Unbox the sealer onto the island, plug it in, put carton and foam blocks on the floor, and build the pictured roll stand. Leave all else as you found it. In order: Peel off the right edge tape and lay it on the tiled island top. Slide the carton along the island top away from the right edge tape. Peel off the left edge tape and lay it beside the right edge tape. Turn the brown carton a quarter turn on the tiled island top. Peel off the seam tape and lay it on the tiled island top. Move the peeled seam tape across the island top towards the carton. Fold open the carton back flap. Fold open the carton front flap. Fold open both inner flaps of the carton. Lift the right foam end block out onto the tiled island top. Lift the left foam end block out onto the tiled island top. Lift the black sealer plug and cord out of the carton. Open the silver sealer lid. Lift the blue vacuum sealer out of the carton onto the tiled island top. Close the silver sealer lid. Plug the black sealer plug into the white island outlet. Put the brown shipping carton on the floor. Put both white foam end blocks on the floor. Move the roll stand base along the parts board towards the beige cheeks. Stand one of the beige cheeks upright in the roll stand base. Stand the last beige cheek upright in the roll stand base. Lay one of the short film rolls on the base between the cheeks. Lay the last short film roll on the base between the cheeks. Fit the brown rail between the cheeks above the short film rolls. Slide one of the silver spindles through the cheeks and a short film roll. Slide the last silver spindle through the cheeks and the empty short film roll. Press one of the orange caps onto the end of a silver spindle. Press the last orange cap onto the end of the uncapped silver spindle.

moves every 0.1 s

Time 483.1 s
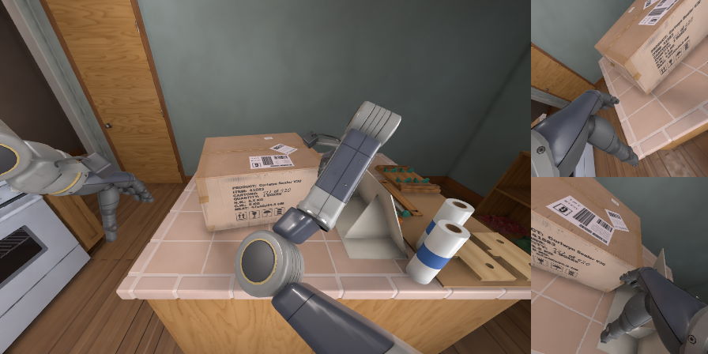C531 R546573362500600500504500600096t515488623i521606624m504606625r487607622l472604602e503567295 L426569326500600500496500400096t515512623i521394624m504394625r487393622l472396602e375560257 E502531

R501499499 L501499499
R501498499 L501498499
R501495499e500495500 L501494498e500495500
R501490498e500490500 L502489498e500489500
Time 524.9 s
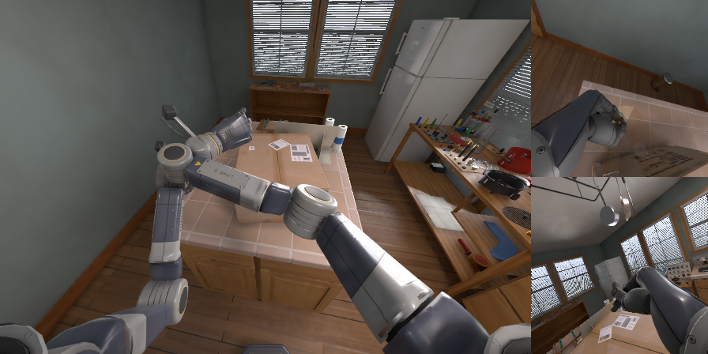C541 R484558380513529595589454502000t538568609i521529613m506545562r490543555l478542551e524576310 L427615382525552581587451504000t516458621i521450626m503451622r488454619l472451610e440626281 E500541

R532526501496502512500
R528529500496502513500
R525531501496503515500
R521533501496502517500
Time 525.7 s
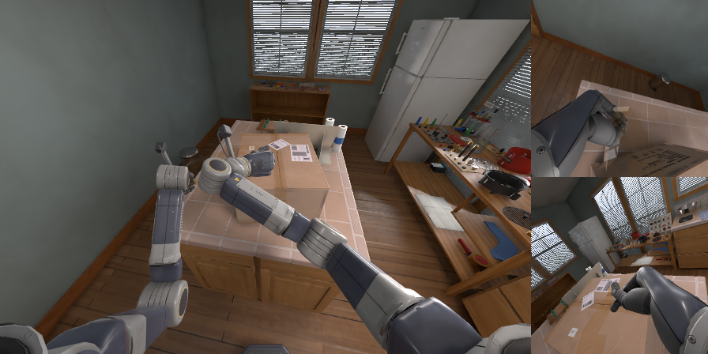C541 R497587381499543590600496503000t538567609i521528613m506545562r490543555l478542551e534599304 L427614382526551582587451503000t516458621i521450626m504451622r489453620l472451610e440626281 E500541

R509530500496501518500e496525482
R507527500497501517500e499518486
R505525501497501517500
R503525501497501517500
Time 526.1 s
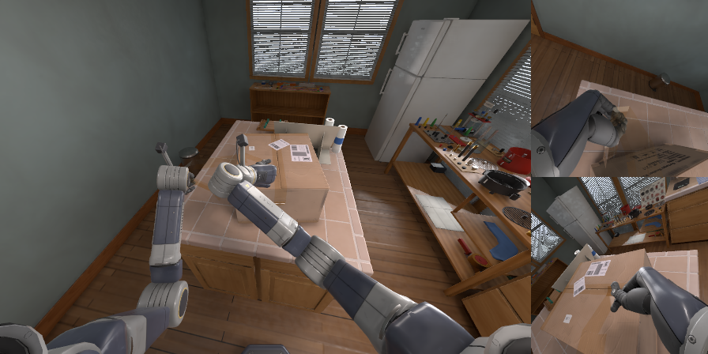C541 R497602381486546588597523503000t538567609i521528613m506545562r490543555l478542551e533609298 L428615382526551582587451503000t516458621i521450626m504451623r489453620l472451610e440626281 E500541

R503525500497500517500
R503525500496500517500
R503524501496500517500
R503521501497501515500
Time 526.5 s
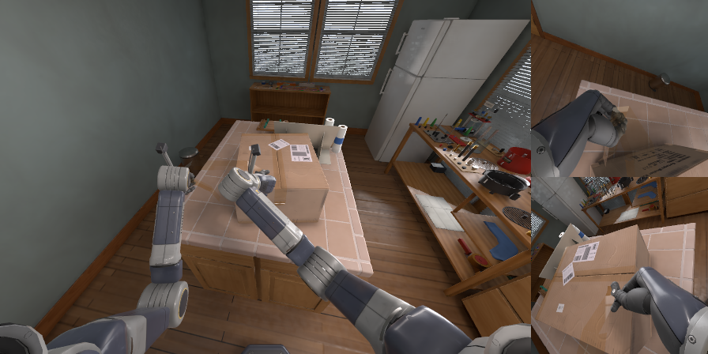C541 R495611381476546585590543503000t538567609i521528613m506545562r490543555l478542551e534614293 L428615382526551582587452503000t516458621i521450626m504451623r489453620l472451610e440627280 E500541

R504516500498501512500t487517488i505482483
R505509500498501508500t485506497i501495495m500499503r500499502l500499501
R507503501t483482510i496524510m500498507r500498506l500499503 Lt501463478i495534478m501513491r500504497
Rt481456515i494545512m500499506r500499506l501497506
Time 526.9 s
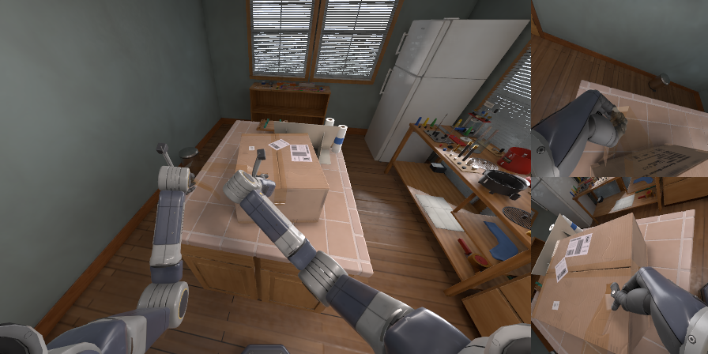C541 R495616381471545584586552502000t536562612i520536616m506544568r490541560l478540553e535616291 L428615382525550583588452503000t516458621i521450626m504451622r489453619l472451610e440627280 E500541

Rt479452515i494545511m500499508r500499507l501498507
Rt480452508i495545505m500500506r500499505
Rt485465500i497539501m500500503
Rt491479497i498533499m500500501
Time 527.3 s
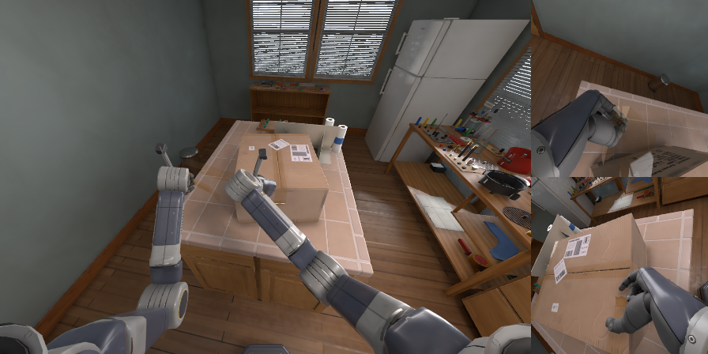C541 R496616381472545584585552500046t513504624i514588624m506543574r490540565l479539559e535616291 L427615382525550583587451502000t516459621i522450625m504451622r488453619l472451610e440627280 E500541

Rt497500499i500503500r500500501 Lt500465480i495532481m501512492r500503498
Rt502513501i501487502 Lt499469483i495530482m501511492r500503499
Rt504514502i501485502
Rt503509501
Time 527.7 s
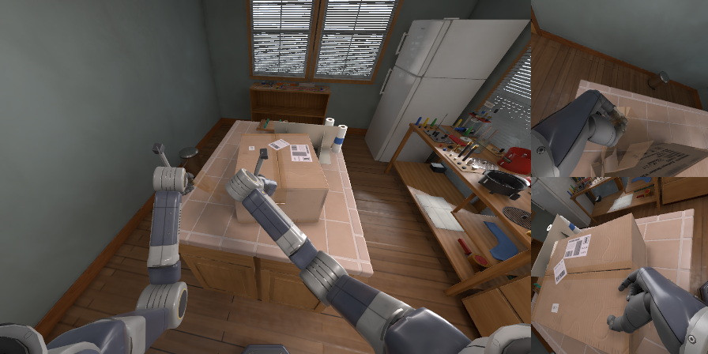C541 R496616381471545584585553501032t514514624i515579626m506543574r490540566l479539559e535616291 L427615382528550582587450501000t515459622i522451625m504451622r488452620l472451610e439627280 E500541

Rt502504500
hold
hold
hold
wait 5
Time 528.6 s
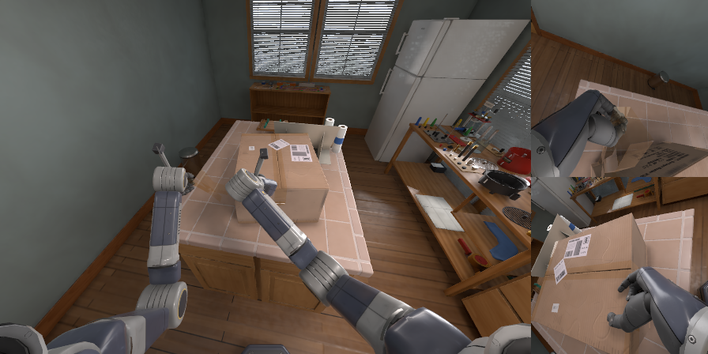C541 R496616381471545584585553501028t515517624i515577626m506543574r490540566l479539559e535616291 L427615382528550582587450501000t515459622i522451625m504451622r488452620l472451610e439627280 E500541

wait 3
R501499498
R504496493
R508493487
R511490481 Lt500468483m501512491r501504498
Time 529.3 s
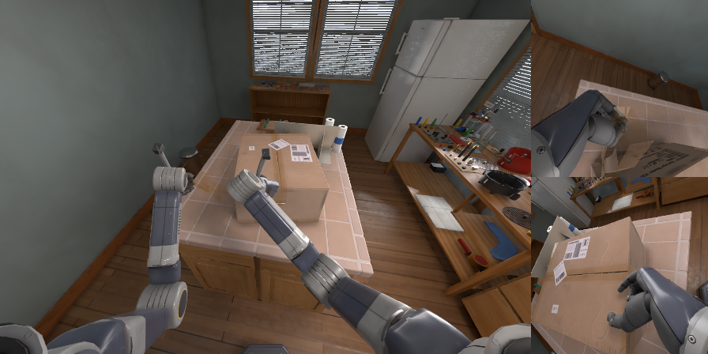C541 R498614377471545584585553501028t515517624i515577626m506543574r490540566l479539559e536617290 L427615382528550582587450501000t515459622i522451625m504451622r488452620l472451610e440627280 E500541

R514487477
R520484477500500501500
R526482481500500503500 Lm500511493
R534479488500500506500e516505499
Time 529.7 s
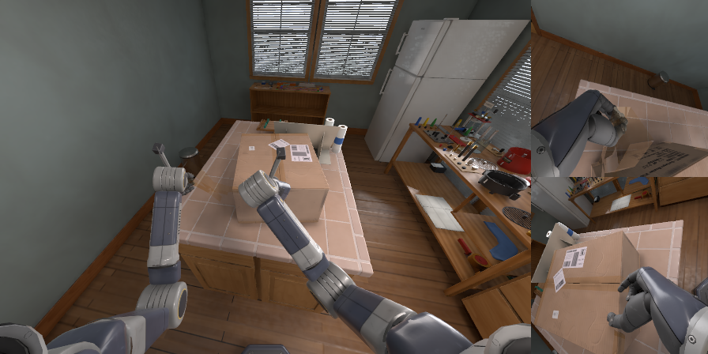C541 R506608369470545584584555501028t515517624i515577626m506543574r490540566l479539559e540621287 L427615382528550582587450501000t515459622i522451625m505451622r488452620l472451610e439627280 E500541

R542476494500500508500e518502502
R546475497500500508500e516500503 Lt501468483i495530482m501512492
R546474498500500509500e515498505
R546474498500501509500
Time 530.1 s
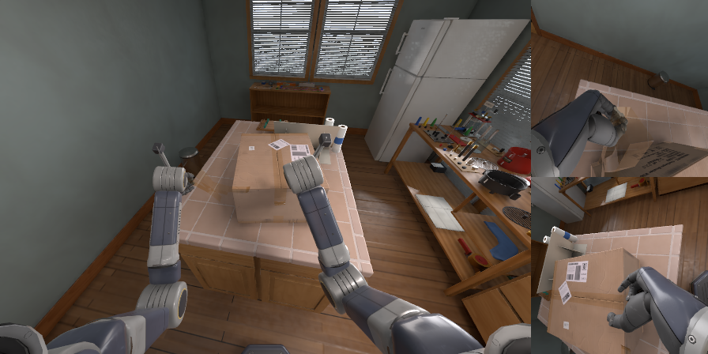C541 R525597368464540584576565501028t515517624i515577626m506543574r490540566l479539559e547621288 L427615382528550582587450501000t515459622i522451625m504451622r488452620l472451610e439627280 E500541

R545474498500500509500
R545474498500500509500
R545475498500500508500
R544475498500500508500
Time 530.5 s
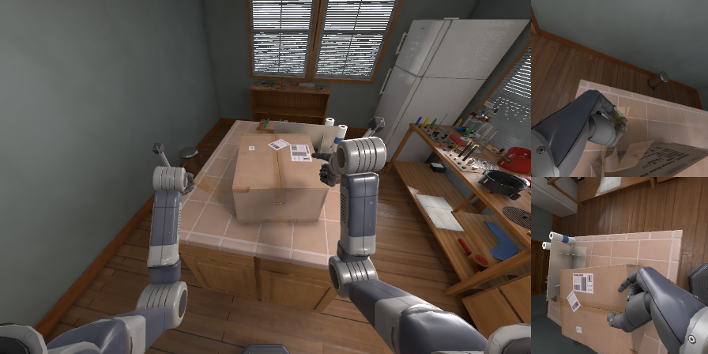C541 R544585367459535584566575501028t515517624i515577626m506543574r490540566l479539559e553617293 L427614382528550582587450501000t516459622i522451625m505451622r488452620l472451610e439627280 E500541

R542476498500501508500e525484515
R534481498500501507500e545484509
R525486498500500505500e547487502
R516492498500500503500e529491499
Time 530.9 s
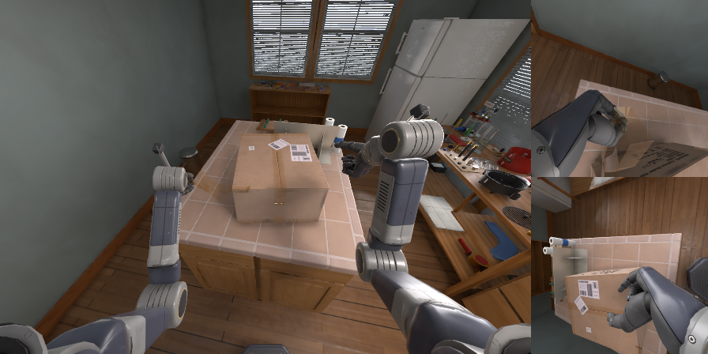C541 R560576367456531584558582500028t515517624i515577626m506543574r490540566l479539559e569610297 L427614382528550582587450501000t516459622i522451625m505451622r488452620l472451610e439627280 E500541

R506496498
hold
hold
hold
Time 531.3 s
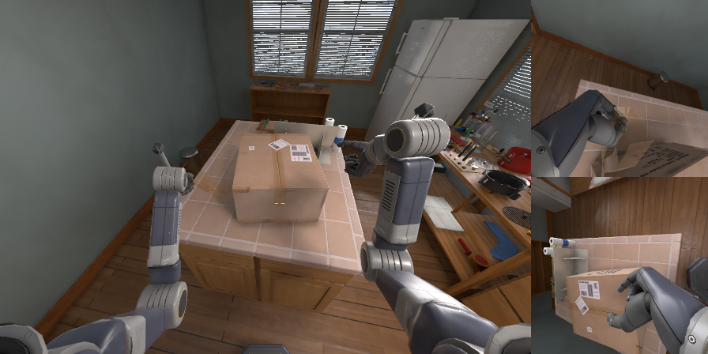C541 R561576367456531584558582500028t515517624i515577626m506543574r490540566l479539559e572610297 L427615382528550582587450501000t516459622i522451625m505451622r488452620l472451610e439627280 E500541

hold
hold
hold
hold
hold
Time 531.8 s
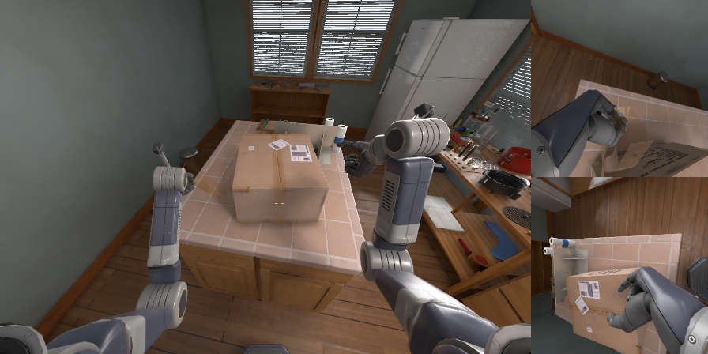C541 R561576367456531584558582500028t515517624i515577626m506543574r490540566l479539559e572610297 L427614382528550582587450501000t516459622i522451625m505451622r488452620l472451610e439627280 E500541

Li495531481m501512491r500503499
hold
R501500498
hold
Lt502468483m502513491r501504498
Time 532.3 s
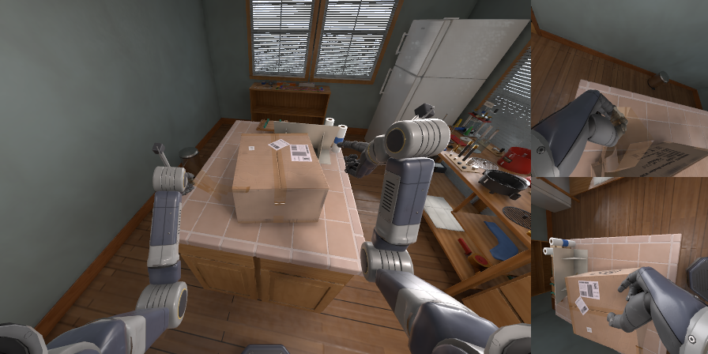C541 R561576367456531584558582500028t515517624i515577626m506543574r490540566l479539559e572610297 L427614382528550582587450501000t515459622i522451625m504451622r487452620l472451610e439627280 E500541

R500499499 B503506496
B508515489
B514524481
B519532474
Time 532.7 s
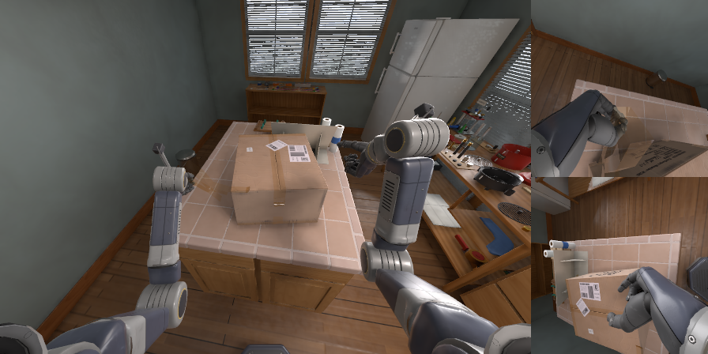C541 R561576367456530584557582501028t515517624i515577626m506543574r490540566l479539559e570610298 L426614383528549582587451501000t516459622i522451625m504451622r488453620l472451610e437627282 E500541

B524540469
B528547464
B531551461
R500499498 B532554458
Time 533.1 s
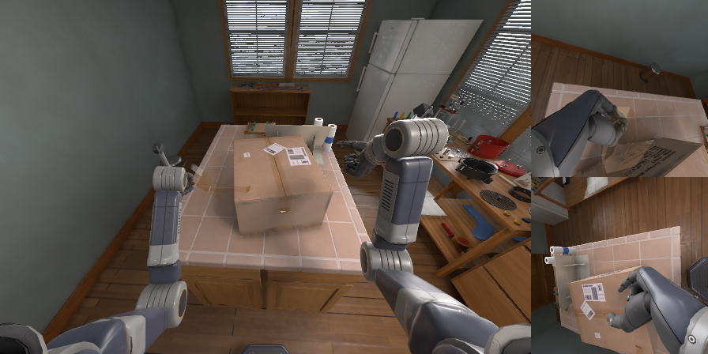C541 R561576367456531584558582501028t515517624i515577626m506543574r490540566l479539559e572610297 L427615382528550582587450501000t516459622i522451625m504451622r488453620l472451610e439627281 E500541

B533555457
B533554457
B532552458
B530549461
